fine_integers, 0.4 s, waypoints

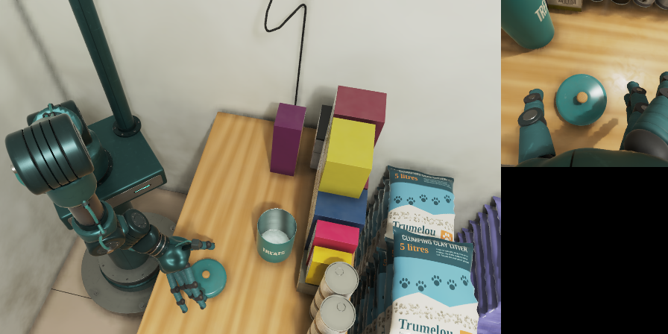R 475 160 74, 47 49 -73, 77 -63 7, 126, tips 0 -76 144, 35 103 129, 12 74 147, -12 74 147, -35 103 129. Camera 875 46 1157, -47 30 -83, 53 85 1
47499,15989,7369,-24356,-11876,-9970,12610,0,-7607,14445,3454,10253,12864,1152,7369,14672,-1152,7368,14672,-3455,10253,12864

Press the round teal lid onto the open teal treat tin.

47504,15955,4620,-24361,-11848,-9976,12610,0,-7570,14461,3455,10169,12923,1151,7361,14675,-1152,7360,14675,-3455,10169,12923
